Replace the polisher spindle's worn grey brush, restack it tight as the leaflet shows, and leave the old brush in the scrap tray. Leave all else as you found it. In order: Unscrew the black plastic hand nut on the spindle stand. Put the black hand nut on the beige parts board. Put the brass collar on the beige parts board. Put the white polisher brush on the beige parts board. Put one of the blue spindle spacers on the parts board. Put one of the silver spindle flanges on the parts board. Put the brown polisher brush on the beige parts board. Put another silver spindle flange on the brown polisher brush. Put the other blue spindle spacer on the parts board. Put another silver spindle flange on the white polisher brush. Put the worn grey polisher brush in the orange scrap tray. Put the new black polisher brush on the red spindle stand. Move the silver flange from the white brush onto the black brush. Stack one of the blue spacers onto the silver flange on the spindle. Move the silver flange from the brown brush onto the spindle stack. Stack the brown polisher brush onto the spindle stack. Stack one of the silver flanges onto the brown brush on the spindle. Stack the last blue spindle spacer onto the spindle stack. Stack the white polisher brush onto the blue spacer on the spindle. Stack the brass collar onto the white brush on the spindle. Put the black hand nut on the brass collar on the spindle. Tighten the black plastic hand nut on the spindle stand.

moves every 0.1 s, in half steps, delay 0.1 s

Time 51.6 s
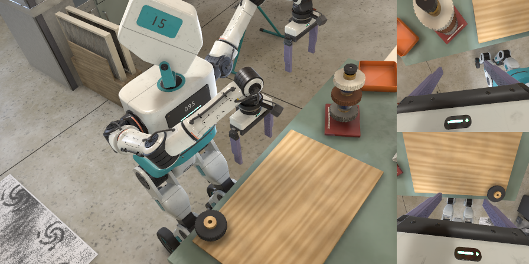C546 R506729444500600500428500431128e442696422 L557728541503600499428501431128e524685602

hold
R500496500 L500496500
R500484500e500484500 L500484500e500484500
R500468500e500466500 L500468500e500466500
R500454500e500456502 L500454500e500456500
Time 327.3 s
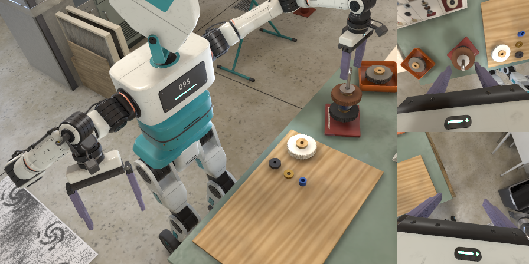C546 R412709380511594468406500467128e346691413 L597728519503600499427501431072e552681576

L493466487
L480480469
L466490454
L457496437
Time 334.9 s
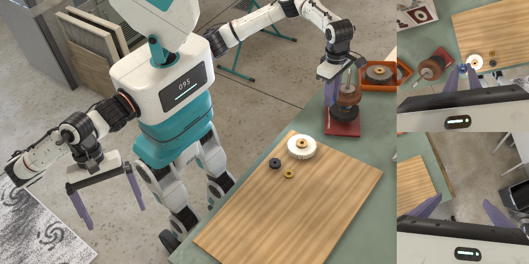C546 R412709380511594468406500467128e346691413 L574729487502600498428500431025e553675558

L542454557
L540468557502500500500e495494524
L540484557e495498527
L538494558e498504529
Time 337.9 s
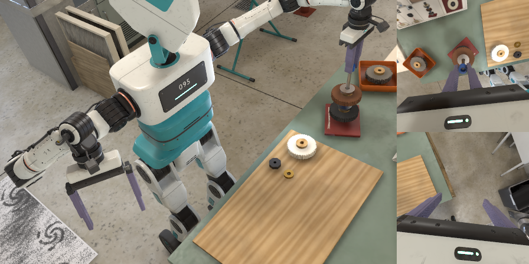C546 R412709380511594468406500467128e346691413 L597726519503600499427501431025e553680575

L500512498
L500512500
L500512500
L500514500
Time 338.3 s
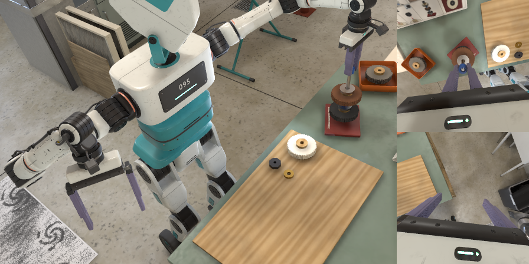C546 R412709380511594468406500467128e346691413 L597729519503600499428501431025e553682575

L502516500e499498504
L502520500
L502524500
L502528500
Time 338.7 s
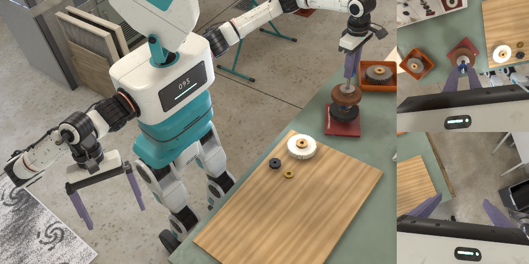C546 R412708380511594468406500467128e346691413 L597733519503600499427501431025e553682576

L502528500
L500530500
L500532500
L498530500
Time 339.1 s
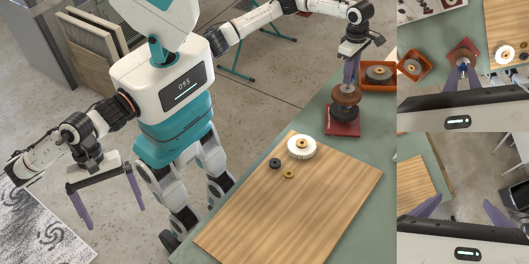C546 R412709380511594468406500467128e346691413 L597739519503600499427501431025e553685578

L498528500
L500524500
L500518500
L500512500
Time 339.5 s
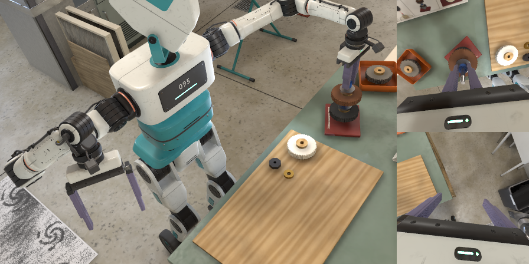C546 R412709380511594468406500467128e346691413 L597745519503600499428501431025e553687579

L500510498
L500508498
L500504500
hold
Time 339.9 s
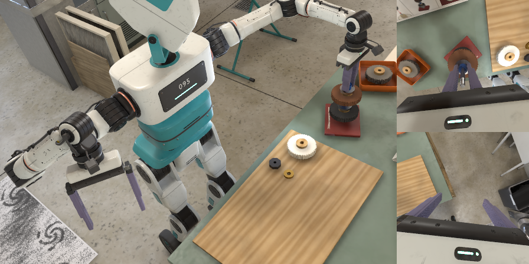C546 R412708380511594468406500467128e346691413 L597747519503600499427501431025e553688579

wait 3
L500500502500500500515
L498500502500500500507
hold
hold
L500500500500500500508
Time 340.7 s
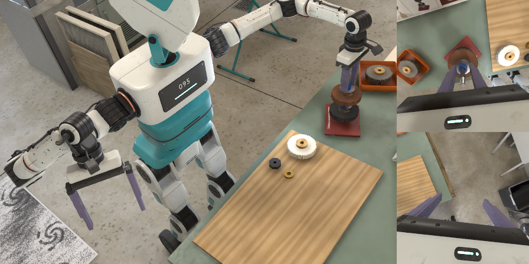C546 R412709380511594468406500467128e346691413 L597747519503600499427501431040e553688579

hold
hold
hold
hold
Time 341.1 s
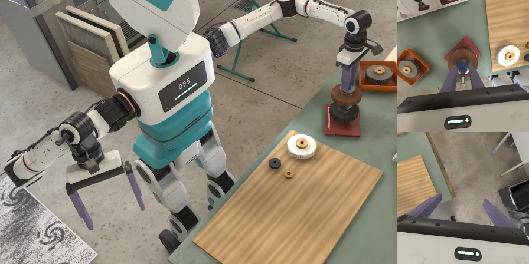C546 R412709380511594468406500467128e346691413 L597747519503600499427501431040e553688579

hold
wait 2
L502496500
L502490500
L500478500
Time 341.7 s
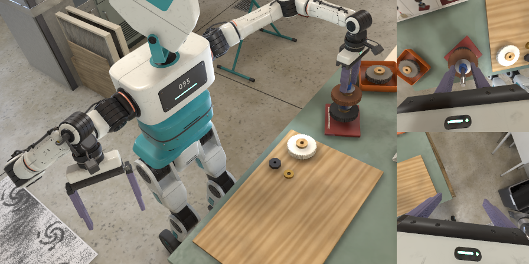C546 R412709380511594468406500467128e346691413 L597747519503600499427501431048e553688579

L500464500
L500452500
L498442498e496474489
L500436498e495470485
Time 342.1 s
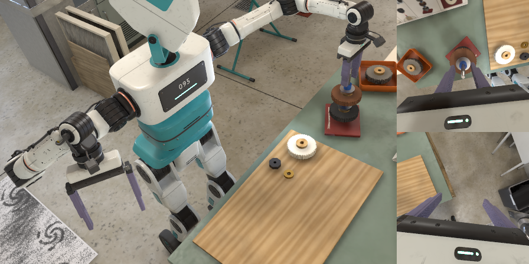C546 R412709380511594468406500467128e346691413 L597738519503600499427501431048e553686578

L504436499e496472480
L504442501
L502450500
L493462493
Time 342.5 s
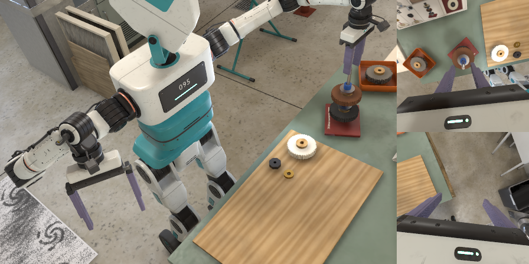C546 R412709380511594468406500467128e346691413 L597724519503600499427501431048e552680575

L481474486
L462486473
L443496460
L433500450e497490495
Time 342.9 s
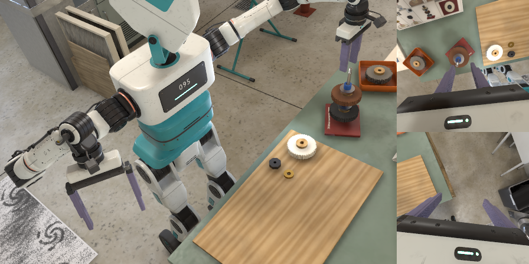C546 R412708380511594468406500467128e346691413 L591719514503600499427501431048e552677573

L430504447500500500504e498486488
L430514449e500492488
L436526454
L447544460
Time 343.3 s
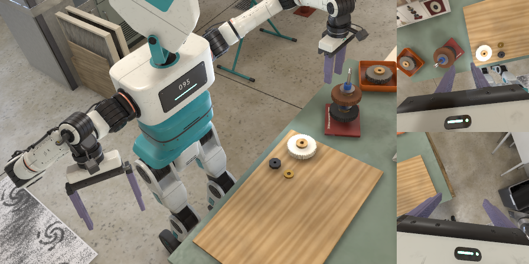C546 R412709380511594468406500467128e346691413 L576722503504600499428502431052e551675571

L456562464
L463572471
L466576474498500502505
L465576477e507514493
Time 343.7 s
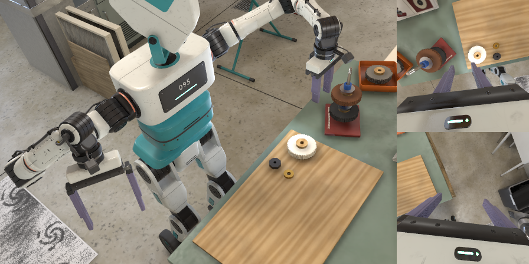C546 R412709380511594468406500467128e346691413 L566735496503600499428502431057e553678569

L463576477500500500503
L460576475
L460578475498500502503
L464576475
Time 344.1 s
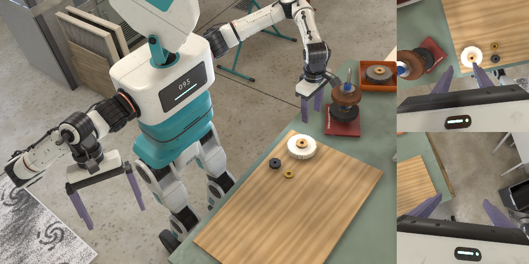C546 R412709380511594468406500467128e346691413 L558753491503600500428502431063e555682566

L466572474
L471566479e505512473
L479560486
L491548494
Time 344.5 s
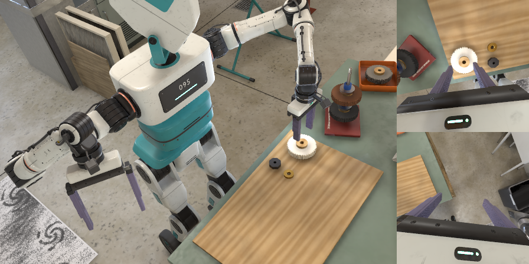C546 R412709380511594468405500467128e346691413 L551768486502600499428501431063e556686560

L500540498500500500504
L502532500
L500526500
L502520502498500500497
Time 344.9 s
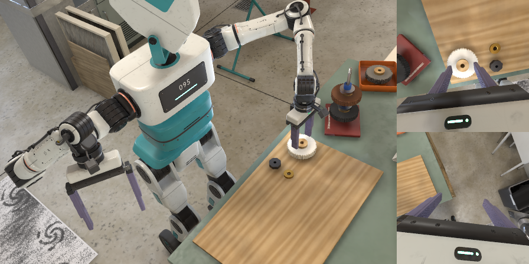C546 R412709380511594468406500467128e346691413 L551776485502600500428501431067e557689557

L502514502
L502510500
L500506498
L500504498
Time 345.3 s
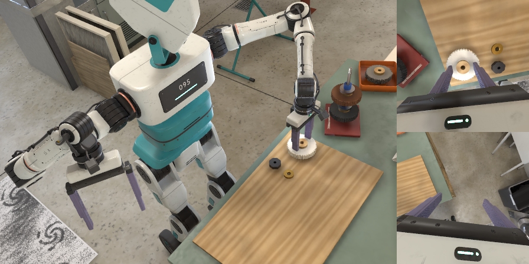C546 R412708380511594468406500467128e346691413 L551780485502600499428501431064e558691557

hold
L500500500
hold
hold
hold
L500500500500500500492
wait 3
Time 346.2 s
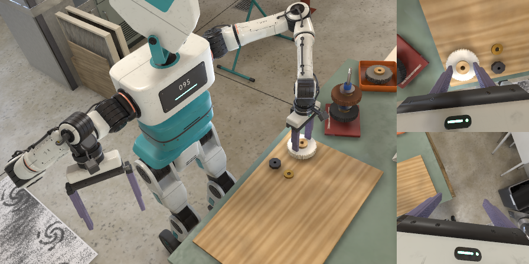C546 R412709380511594468406500467128e346691413 L551780485502600499428501431064e558691557

hold
L500500500500500500492
hold
L500500500500500500492
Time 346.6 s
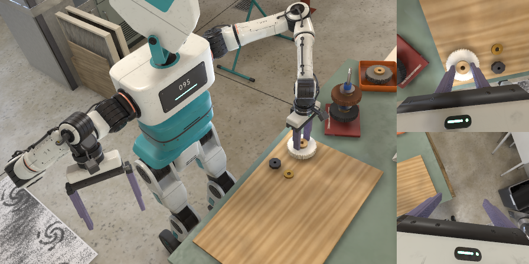C546 R412709380511594468406500467128e346691413 L551780485502600499428501431048e558691557

hold
L500500500500500500492
hold
hold
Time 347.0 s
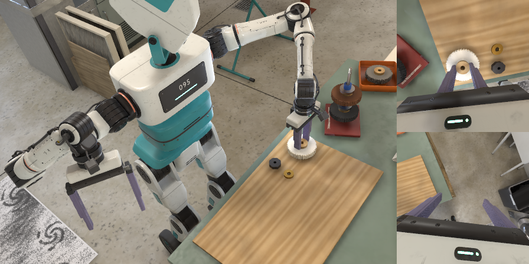C546 R412709380511594468406500467128e346691413 L551780485502600499428501431040e558691557

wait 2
L500496500
L500492500
L500480498
L500468498
L502452498e495476503
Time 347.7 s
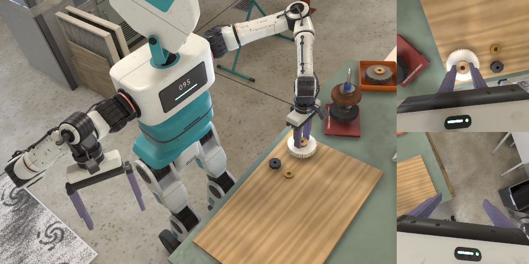C546 R412709380511594468406500467128e346691413 L551777485502600499428501431040e557690557

L502440500e495470505
L502434502
L507432503
L516428509
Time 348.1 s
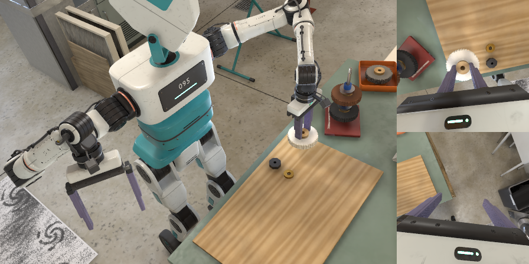C546 R412709380511594468406500467128e346691413 L551764485502600499428501431040e556685559

L524422516
L527418521
L529416521e487474517
L529416525e487472517
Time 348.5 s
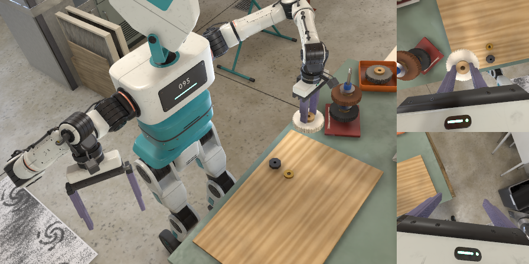C546 R412709380511594468406500467128e346691413 L557746489502600498428500431040e555681563

L532416528e489478516
L535418530e490480512
L536420527e489480506
L536418527e490476502
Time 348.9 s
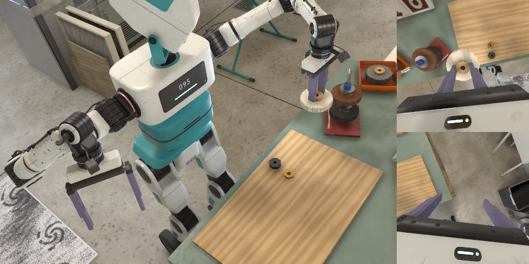C546 R412709380511594468406500467128e346691413 L564728495502600498428500431040e552676567

L534420528
L534432528
L538450529e490478500
L548472533e489482506
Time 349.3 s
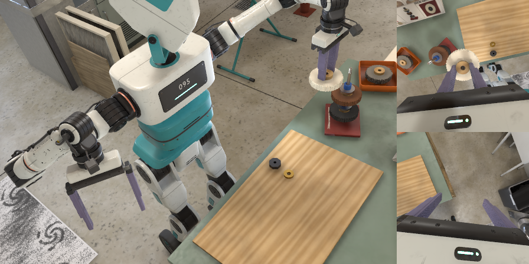C546 R412709380511594468406500467128e346691413 L572712501502600499428500431040e551671567

L552490536e494494511
L553500540
L553500542
L553500542
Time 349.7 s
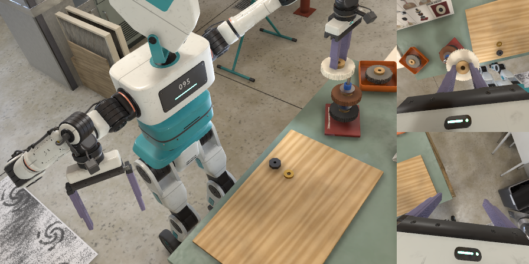C546 R412708380511594468406500467128e346691413 L583710509502600499428500431040e549670569

L551498539
L546500534
L538504527
L526508519
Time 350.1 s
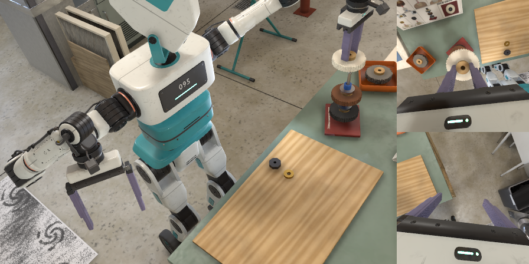C546 R412709380511594468406500467128e346691413 L594710517502600499428500431040e550672570

L514512509
L505512503
L500512500
L500510500e497498507
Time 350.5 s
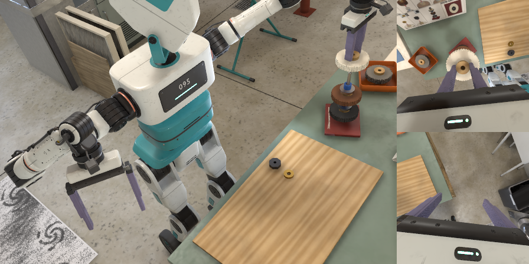C546 R412709380511594468406500467128e346691413 L596712519502600499428501431040e551673570

L500506502
hold
L500500500
hold
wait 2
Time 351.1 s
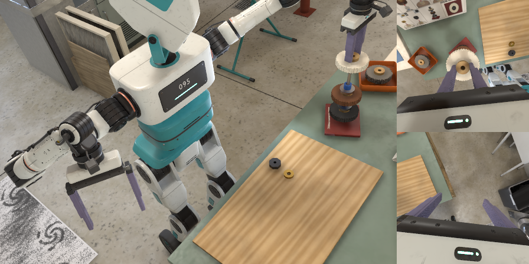C546 R412709380511594468406500467128e346691413 L597714519502600499428501431040e550673571

L500502498
L500506498
L500508500
L500508500
L500508500
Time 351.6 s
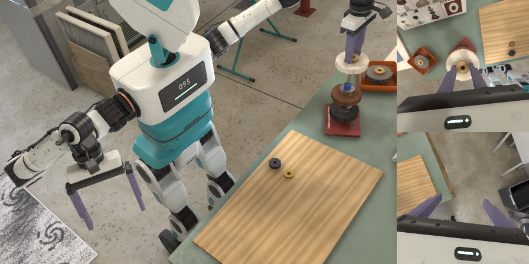C546 R412709380511594468406500467128e346691413 L597715519502600499428501431040e551673572

L500508500
L500508500
L498506500
L498504500
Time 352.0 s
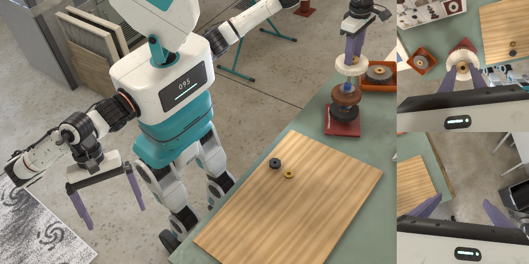C546 R412709380511594468406500467128e346691413 L597717519502600499428501431040e551674572

hold
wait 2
L500500500
L500502500
L500506500
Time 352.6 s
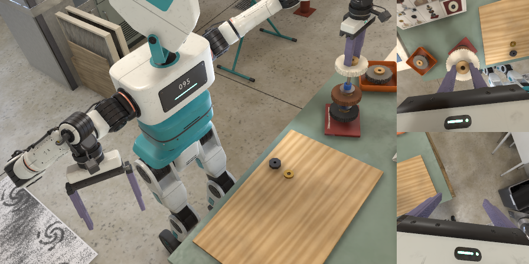C546 R412709380511594468406500467128e346691413 L596718519502600499428501431040e551675573

L500508500
L502510500
L502512500
L500512498
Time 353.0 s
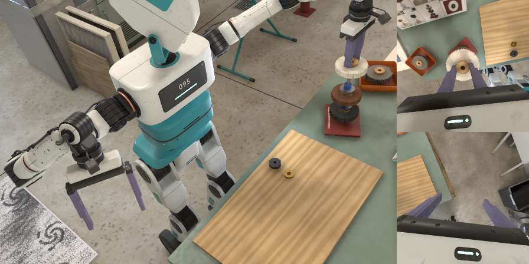C546 R412709380511594468406500467128e346691413 L597720519502600499428501431040e551676573

L498512498
L500516500
L502520500
L500524500
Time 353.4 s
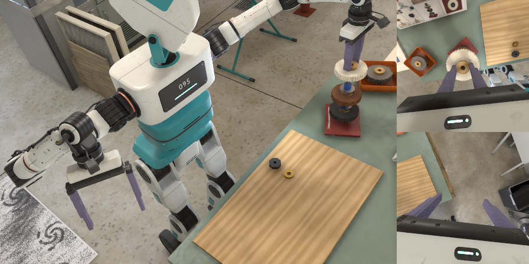C546 R412709380511594468406500467128e346691413 L597723519502600499428501431040e552677574

L500528500
L500528500
L498524500
L500520500
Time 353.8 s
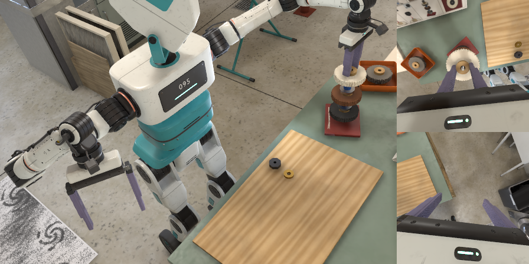C546 R412709380511594468406500467128e346691413 L597729519502600499428501431040e552680576

L500516500
L500510500
L500506500
L500506500
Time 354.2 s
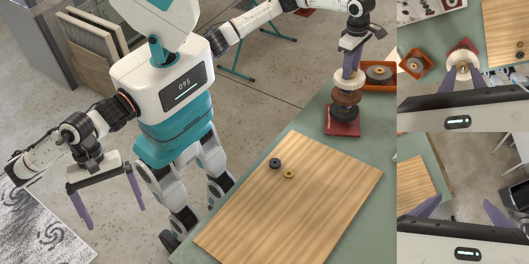C546 R412709380511594468406500467128e346691413 L597733519502600499428501431040e552681577

hold
L500502500
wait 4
L500498500500500500514
hold
L500498500500500500524
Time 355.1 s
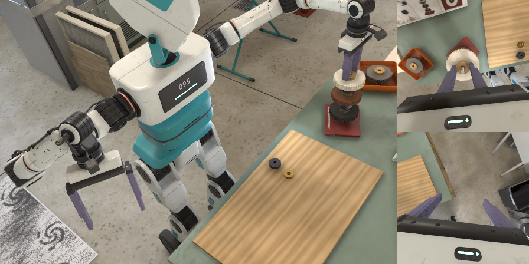C546 R412709380511594468406500467128e346691413 L597733519502600499428501431040e552682577

hold
L498498498
hold
hold
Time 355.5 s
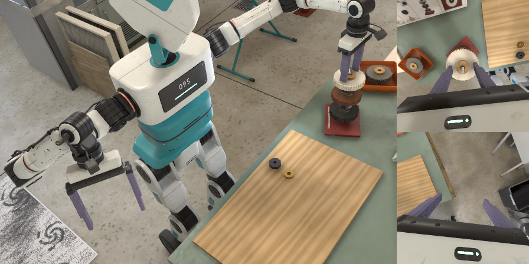C546 R412709380511594468406500467128e346691413 L596733519502600499428501431064e552682577

hold
L500496502
L500490502
L500478498e497484495
L500466498e496478489
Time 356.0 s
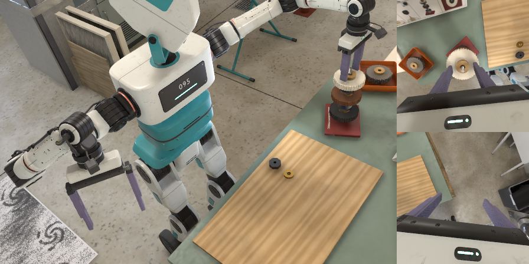C546 R412708380511594468406500467128e346691413 L596731519502600499428501431064e552681577

L500456500
L498456500
L490464492
L480474480
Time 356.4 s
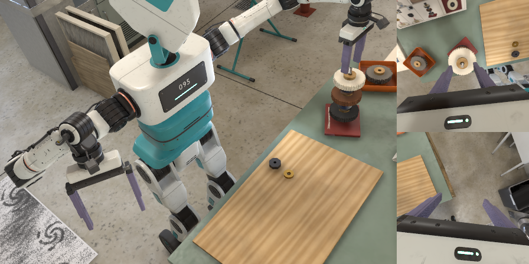C546 R412709380511594468406500467128e346691413 L596722519502600499428501431064e551677574

L461486461
L446496444
L436500437e498484482
L432502436e498482478
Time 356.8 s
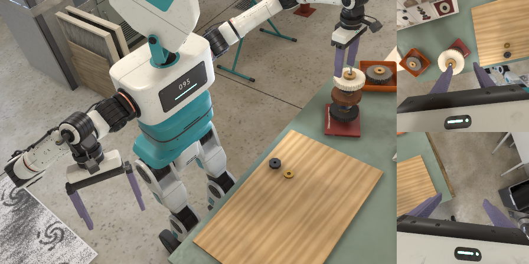C546 R412708380511594468406500467128e346691413 L587720509503600499428501431064e551675571

L434514438e499490476
L439530441500502500503e501498475
L448544443e505502474
L452552446498500500497e507504474
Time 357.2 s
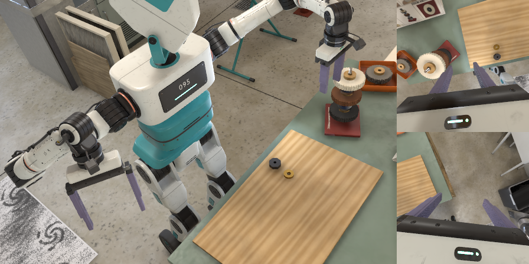C546 R412709380511594468406500467128e346691413 L572724496503600500427502431064e551672566

L453560450e507508474
L454564452498500502493e507512472
L453566450e507510466
L451566449e506510460
